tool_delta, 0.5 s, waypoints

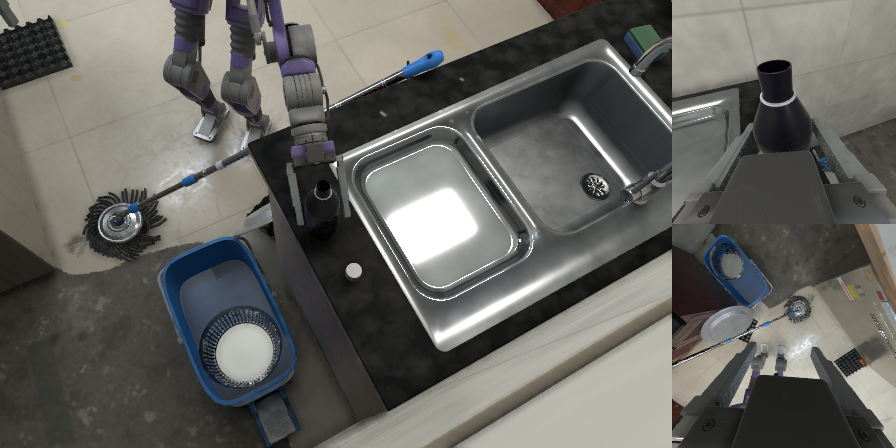R -560 670 672, 0 100 0, -95 0 30, 80. L 25 881 402, 19 41 -89, -98 0 -21, 80. Camera 1751, 5 92 40, 100 -6 0

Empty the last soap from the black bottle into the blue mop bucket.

R500499500 L500500500500500500475
